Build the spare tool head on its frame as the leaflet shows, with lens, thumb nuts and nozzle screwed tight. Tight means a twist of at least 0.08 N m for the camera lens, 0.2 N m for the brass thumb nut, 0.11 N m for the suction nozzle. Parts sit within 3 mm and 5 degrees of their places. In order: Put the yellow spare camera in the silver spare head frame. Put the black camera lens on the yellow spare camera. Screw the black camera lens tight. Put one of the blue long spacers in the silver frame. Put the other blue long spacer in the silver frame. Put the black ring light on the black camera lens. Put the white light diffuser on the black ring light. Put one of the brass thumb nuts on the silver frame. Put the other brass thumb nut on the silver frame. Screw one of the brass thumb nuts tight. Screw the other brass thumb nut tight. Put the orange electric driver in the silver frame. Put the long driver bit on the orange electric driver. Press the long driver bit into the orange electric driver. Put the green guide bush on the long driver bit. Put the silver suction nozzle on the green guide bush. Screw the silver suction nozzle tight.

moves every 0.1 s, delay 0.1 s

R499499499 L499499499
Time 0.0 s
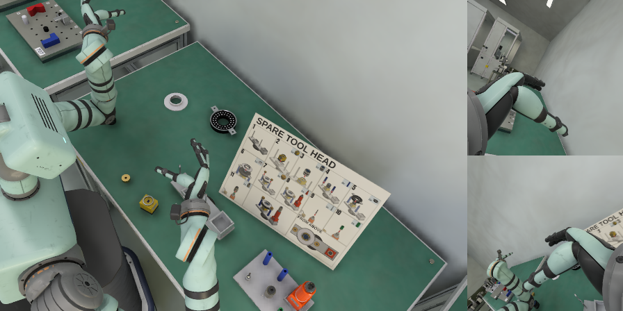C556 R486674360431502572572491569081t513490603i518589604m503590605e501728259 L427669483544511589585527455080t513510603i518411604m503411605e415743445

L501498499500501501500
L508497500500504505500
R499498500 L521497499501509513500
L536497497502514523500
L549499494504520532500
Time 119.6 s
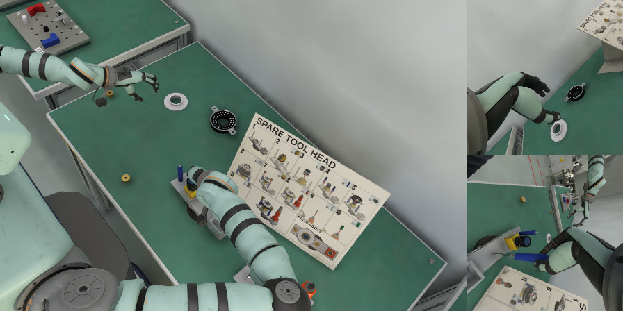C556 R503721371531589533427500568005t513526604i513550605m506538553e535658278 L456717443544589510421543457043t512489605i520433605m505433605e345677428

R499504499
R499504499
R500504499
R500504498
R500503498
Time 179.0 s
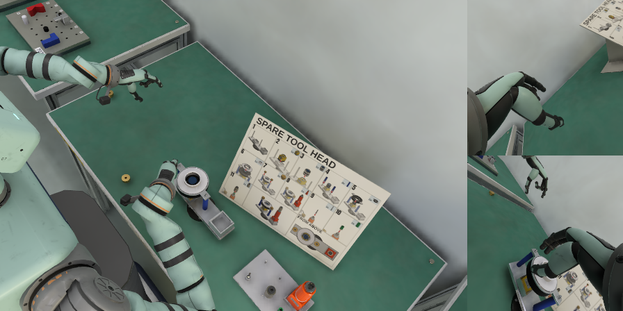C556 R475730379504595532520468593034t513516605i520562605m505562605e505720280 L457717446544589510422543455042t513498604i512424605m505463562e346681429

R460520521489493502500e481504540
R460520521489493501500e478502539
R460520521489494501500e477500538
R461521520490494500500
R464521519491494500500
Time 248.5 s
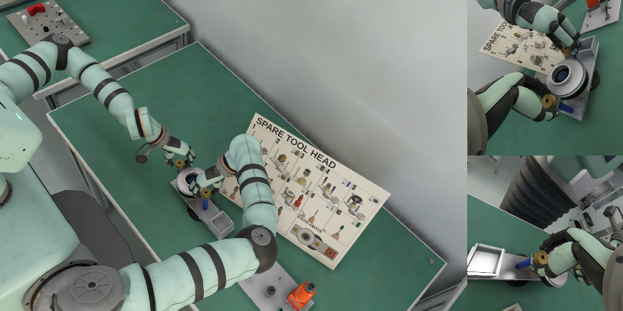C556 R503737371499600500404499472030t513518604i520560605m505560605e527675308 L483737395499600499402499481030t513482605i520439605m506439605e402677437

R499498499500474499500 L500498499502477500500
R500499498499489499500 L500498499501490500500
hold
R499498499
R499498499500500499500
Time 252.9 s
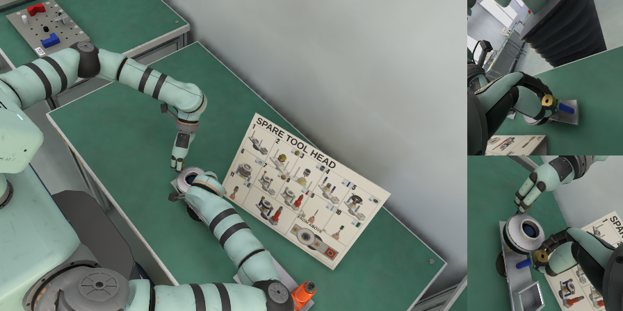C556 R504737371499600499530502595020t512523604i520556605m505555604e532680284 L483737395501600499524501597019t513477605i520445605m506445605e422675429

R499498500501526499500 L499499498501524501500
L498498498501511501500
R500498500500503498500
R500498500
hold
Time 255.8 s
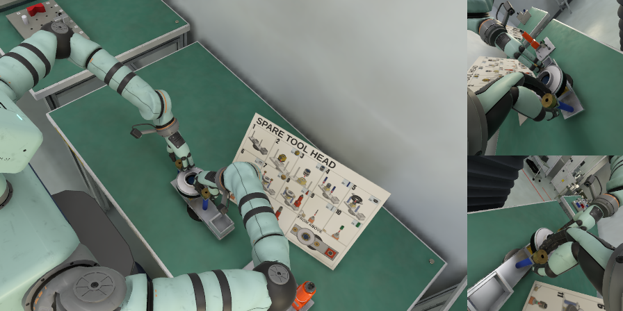C556 R504737371501600500415501553029t512518604i520560605m505560605e533673290 L483738395499600501417498555030t513482605i520440606m506439605e404668438

R498499500499451501500 L499498498500455499500
R498498500499450500500 L500498500501454499500
R498498500500451500500 L500498500501454499500
R498498499500457500500 L500498500501460499500
R499498498499466499500 L500498499501469499500
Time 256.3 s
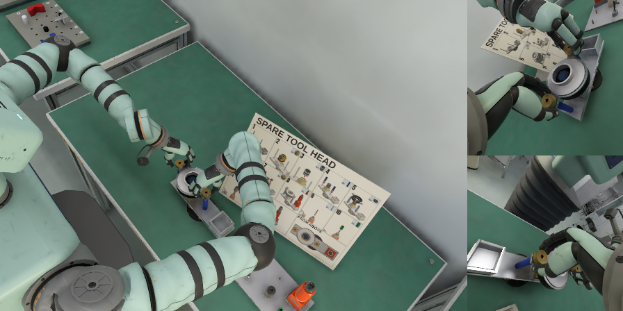C556 R503737371499600501406499466029t512518604i520560605m505560605e526676310 L483737395499600499403499475030t513482605i520439606m506439605e403678437

R499498498499479499500 L500498499502482499500
R499499499 L500498499502493500500
hold
hold
hold
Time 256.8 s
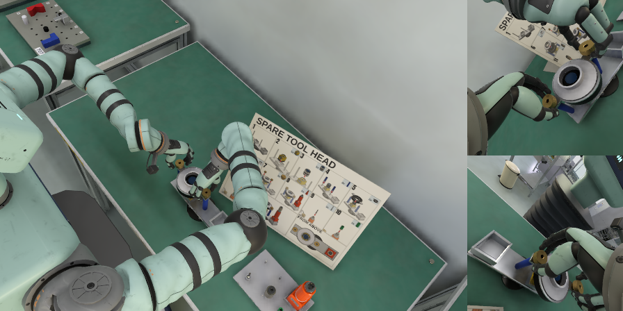C556 R503737371500600500418500443029t512518604i520560605m505560605e522675317 L483737395500600500411500454030t513482605i520439606m506439605e407682434

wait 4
Rt500504500i500496500m501497500 Lt500494500i499505500m500505500
Rt500505500i500495500m501496500 Lt500493500i499506500
Ri500495500 Li500506500m500506500
Rt500499500i500495500m500496501 Li500506500m500506500
Ri500499500m500496501 Lt500496499i500502499m500501499
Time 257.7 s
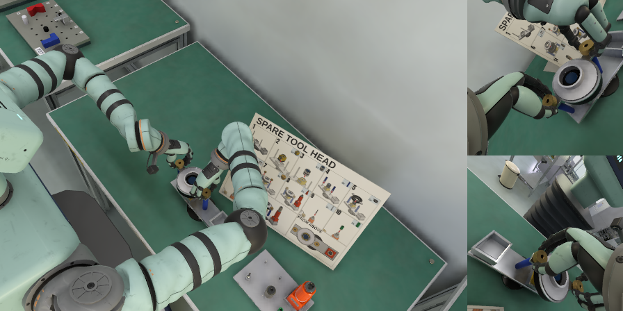C556 R503737371500600500418500443023t512521604i520556605m506557605e522675317 L483737395500600500411500454021t513478605i520444606m506444606e407682434

Rm500496500 Lt500492498i499504499m499502499
Lt501487496i499505498m499504498
Rt501505499i500496499 Lt501487496i499506498m499505498
Rt501507499i500495499m500497499 Li499507498m500506498
Rt501506499i500496499m500498499
R500498499500504500500t501506499i499496499m499497498 L500498500500504500500
R500498499500515499500t501506499m499496498e505498492 L500498499500514500500
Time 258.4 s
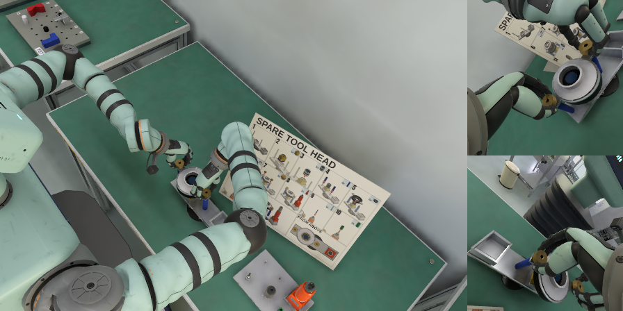C556 R503737371500600500417500444021t512521604i521555605m506554605e522675317 L483737395500600500411500455019t513476605i520444605m505445605e407682434

R499499499500527499500t501507499i499495499 L500498499500525500500
R500499499500539500500t501509499 L500499499500536500500
R500499498501548500500t501510498i499494499m500496499 L500499498499544501500e491474510
R500499498501552500500 L500499498499549501500
R500499499501552501500t502510497e514496459 L499499498499549500500e511462503
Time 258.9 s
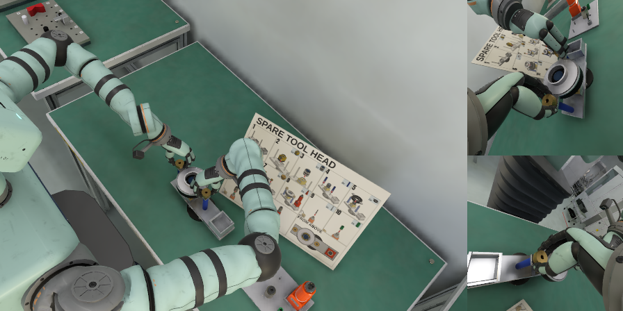C556 R503737371501600499400501507020t511521604i520554606m505553605e528676305 L483737395498600501401498515019t513476604i520444605m505445605e402674438

R500499499501548501500i499495498 L500498499499544499500
R500499498501545500500 L501498500500540499500e511501496
R500499499501544500500 L500498499500540500500
R500499499501544500500 L499498498499541500500
R499499498500544501500e502496488 L500499498499541500500
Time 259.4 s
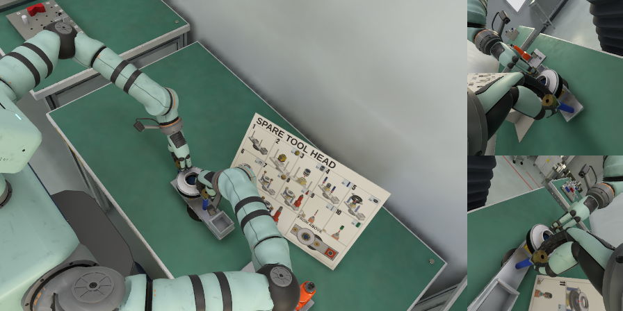C556 R504738371501600499443502582020t512522604i520554605m505554605e534670288 L483737395500600501443499582019t513477605i520445605m505445605e407667437

R498499498500544501500e498520487 L500499498500542500500
R499499498501547500500 L499498498500544500500
R500499498501551499500 L498498498500547501500
R499498499501552499500 L499498498501548500500
R499498499501546499500 L499499498501542500500t499487497
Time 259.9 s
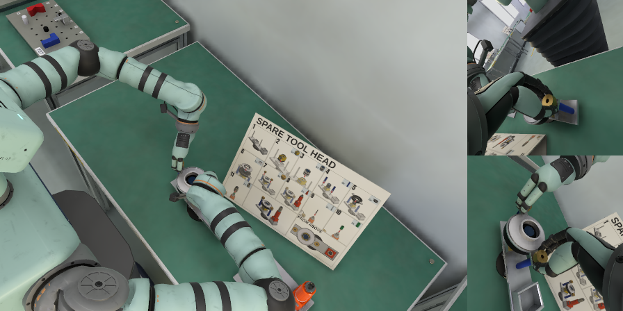C556 R504738371499600498528502596020t512522604i520554605m505554605e533677284 L483737395500600499522501598019t514477605i520445605m505445605e421674430

R499498499501535499500 L498498498501532500500
R499498499501519499500 L498498498501518500500
R499498500500507499500 L499499499501507501500
Rt503508499
Rt503506499i499495499m500497499
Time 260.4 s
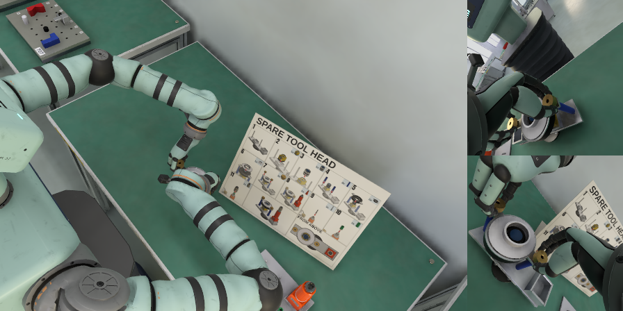C556 R504738371499600500565501576020t511522604i520554605m505554605e530685291 L483737394500600499558501582019t514477605i520445605m505446605e431674423

L498498499501500500500
hold
Rt501503499i499498499m500499499 Lt499493498i500503499m500502499
R499498498500498500500t500501500i500500499m500501500 L499498499501499500500t501500500i500499500m500501500
R499498498500494500500t500499500i500501500 L499498499500495500500t500501500m500499500e499498501
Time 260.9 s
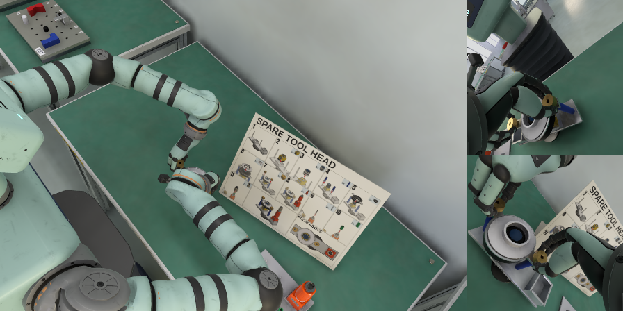C556 R504737371499600500565501576021t512521604i520554605m505554605e529685291 L483737394500600500558500582020t513478605i520445605m505445605e431674423

R498498499500488499500t500498500i500502500m500502500 L499498499500489500500t500502500i500498500m500498500e495498505
R498499499500480500500t500498500i500502500m500502500 L499499500500481500500t500502500i500498500m500497500
R499499499500471500500t500497500i500502500m500503500 L499499500500473500500t500502500i500497500m500497500
R499498499500462500500t500498500i500503500m500503500e508479484 L498498500500465500500t500503500i500497500m500496500
R498499499500455501500t500499500i500502500 L498499500500459500500
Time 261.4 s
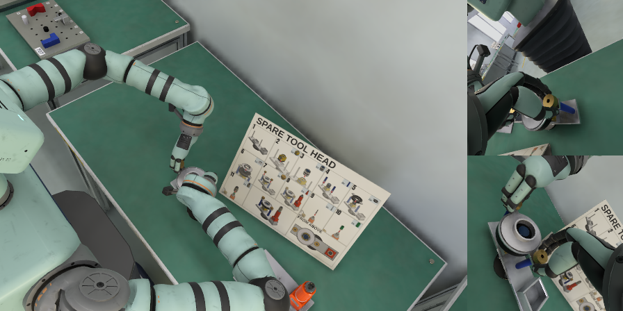C556 R503738371500600499532501595027t512518604i520558605m505557605e532682286 L484737394500600500526500597026t514481605i520442605m505442605e425673427

R499499500500453501500i500501500m500501500 L499499501500457499500t499501500
R500498500500454501500 L499499501500458499500i500499500e471493516
R501497500500455501500i500501500m500501500 L498498500500458499500
R501497501501455500500 L498499500500457500500
R499497501501454501500 L499499500500457500500t500500499
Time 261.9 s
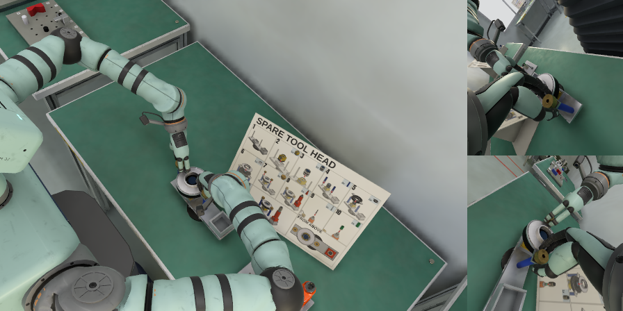C556 R504738371501600499449502586029t512518604i520560605m505559605e535667286 L483737395499600501448499586030t513482605i520439605m505440605e410670436

R498498500500455502500m500501500 L499498499500459499500
R498498499500456501500t501500500 L498498497499461499500e491497503
R499498499500455500500 L498499497499460500500
R498498500499452500500 L499499500500456499500
R498499500499451499500 L500498501501454499500
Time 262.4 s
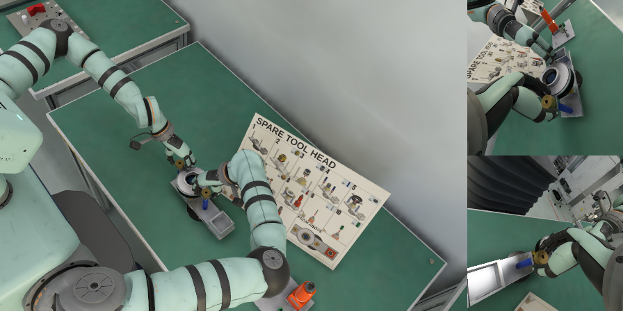C556 R504737371500600501401500517030t513518604i520560605m505561605e531674298 L483738394498600500403498525030t513482604i520439605m505440605e404666439

R499499500499452499500 L500497500501454499500
R500498499499458499500 L500498500502461499500
R499498498499467499500 L500499499502470499500
R499499498499481499500 L500499498501483500500
L499498499501494500500
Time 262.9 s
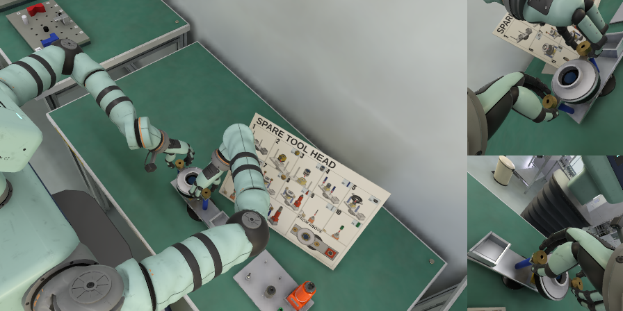C556 R503737371499600500416500445030t513518604i520560605m505561605e523675316 L483737394501600499410500457030t513482604i520439605m505440605e407678435

hold
hold
Rt500502500i500498500m500498500 Lt500498500i500503500m500502500
Rt500504500i500495500m500495500 Lt500496500i500505500m500505500
L500499499i500505500
Rt500504500i500495500m500495500 Lt500496500i500505500m500505500
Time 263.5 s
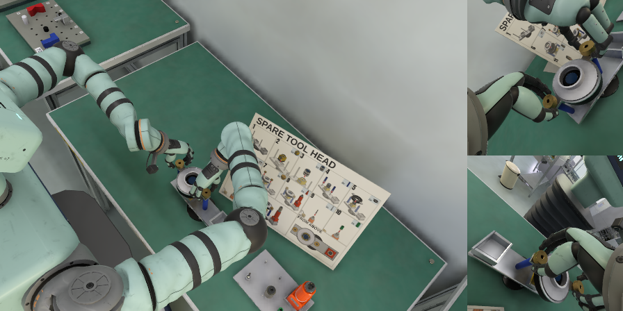C556 R503737371500600500418500443027t513519604i520559605m505559605e522674318 L483737395500600500411500455027t513481604i520442605m505441605e408679434

Rt500499500i500495500m500495500 Lt500497500i500505500m500505500
Ri500497500m500495500 Lt500501500i500502500m500501500
Rt500502500i499499500m500499500 Lt500497499i499502499m500502499
Rt500507499i499497499m500498498 Lt501492498i499504498m500503498
Rt501511498i499495498m500496497 L499499499t501489497i499505498m500505497
Rt501511497i499494498m500495497 Lt501490498m500505498
R500498499501501500500i499493498m500494498 Li499505499m500505498
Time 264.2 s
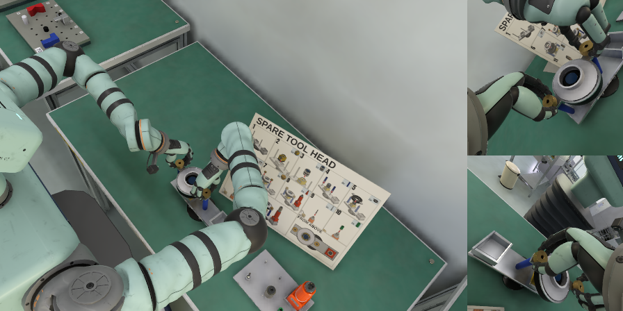C556 R503737371500600500418500443020t513522604i520554605m505554605e522674317 L483737395500600500411500455020t513478604i520445605m505445605e408679434

R499498499501509500500 L499498499500508501500
R499498499500520500500t500510498 L500499499500518501500i499506499
R499498499500532500500e512500479 L500499499500528500500t500491498
R499499499500542500500 L499499499500536500500
R500499499500547500500 L499499499500541500500
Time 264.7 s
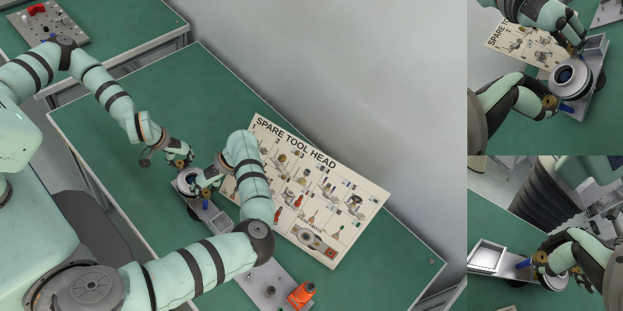C556 R503737371501600500403501477020t512521604i520553605m505553605e525675311 L483737395499600500401499485019t514478604i520446605m505446605e405676436

R500498499501549500500 L499499499500543500500
R500499499501548500500e512495463 L499500499499542500500
R500499500501546501500t503511497 L499499499499540500500
R500498500501541501500 L500499500500534500500e507498498
R500498499501534501500 L500499500500529500500
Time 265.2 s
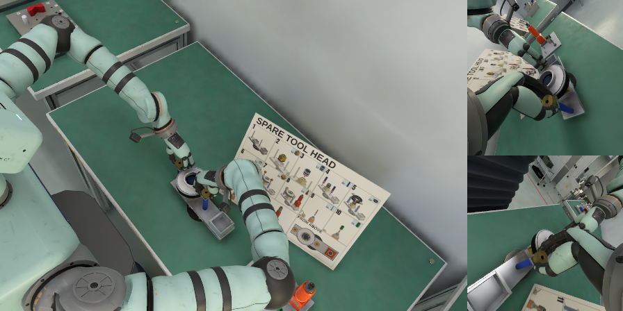C556 R503738371501600499421501561019t511522604i520553605m505554605e533673292 L483737394500600501419499558019t516477604i520446606m505446605e406663438

R500499499501529500500 L499499499499526500500t495491498m500504499
R500499499500525500500t505510498 L499499499499523499500
R500498499500516500500 L500499499500515500500
L500499500500506500500t493491498
R500499499500502500500
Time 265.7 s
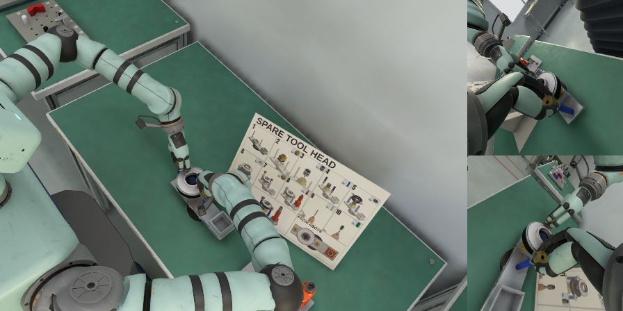C556 R503737371500600500453500589019t510522604i521553605m505554605e535666287 L483737394500600500446500584018t517477604i520447605m505446605e408669437

Lt491491498i500504499
Rt507510498
Rt507511498 Lt491490497
Rt507519494i498490497m500490496 Lt492482493i498508497m500508497
Rt508527490i497486495m499486494 L501499500501501500500t494475489i498512495m500512495
R500499499500507500500t508527489 L501499500501508500500
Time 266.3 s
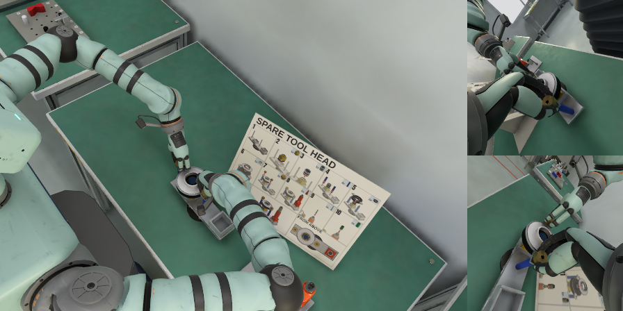C556 R503737371500600500454500589019t511522604i521553605m505554605e535666287 L483737394501600500446501584017t516477604i520447605m505446605e407669437

R500499499500516500500t508528489i497485495m499485494 L501499500501517500500
R500498499500522500500m500486494 L501499499500522500500t493476490i498511496
R500498499500523500500 L501499499500523500500
R500499499501516500500 L501498499501517500500
R500498499501507500500
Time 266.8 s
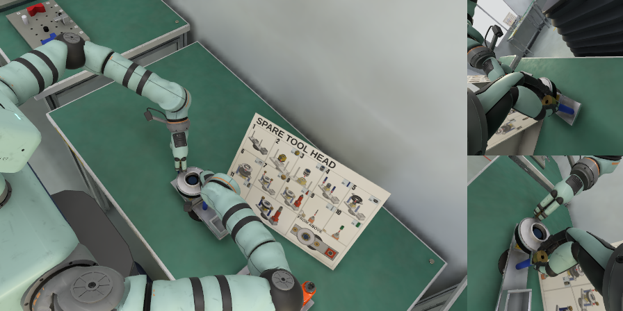C556 R503737371500600499484501599018t511523604i521552605m504553605e535668285 L483737394501600499475501597016t517476604i521448605m505446605e412673435

hold
Lt492476490i497510497
hold
hold
Lt491476490
R501498499t510528489i497485494
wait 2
R501498499500511500500 L501499499500505500500t490476490
R501498499500520500500 L501499499500510500500
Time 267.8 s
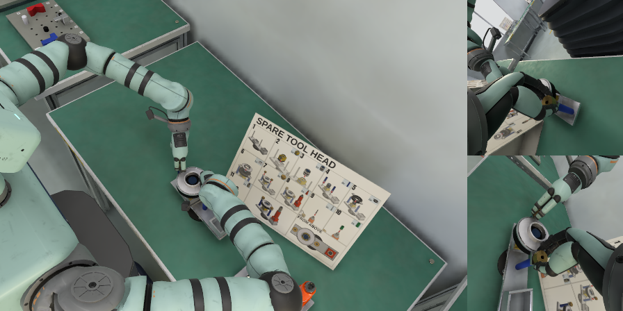C556 R503737371500600500486500599017t511523604i521552605m505553605e535669284 L483737394501600500478500597017t516476604i520448605m505446605e413673434

R501498499500523500500 L501499499501511501500
R501498499500524500500 L501499499501511501500
R501498499500524499500t511528488m500487494 L501499498501512500500
R501498499500522499500 L500499498501512500500
R499498499501514500500 L500499498501511500500
